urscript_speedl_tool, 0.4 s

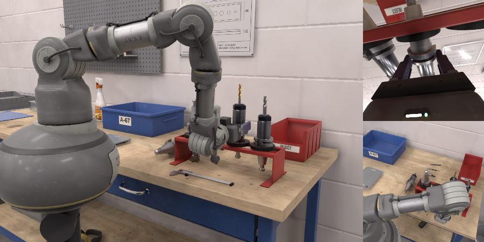R 194 230 1087, 59 -6 80, -80 1 59, 63. Camera 397, 0 20 98, 100 0 0

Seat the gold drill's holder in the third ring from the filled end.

speedl(in_tool([0.041, 0.001, -0.003, 0.00, 0.00, 0.00]), a=5)
rq_move(113)
